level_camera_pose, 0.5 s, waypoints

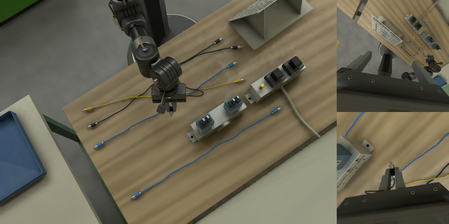R -76 1043 291, 1 97 -26, -100 0 -1, 12. L 268 540 642, 0 100 0, -49 0 -87, 110. Base. Camera 1111, -8 96 26, 100 8 0
R481761323501597474400500499012 L567635411500600500451500413110 B500500500

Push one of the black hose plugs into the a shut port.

R492763324508597475405500470000 L567635410
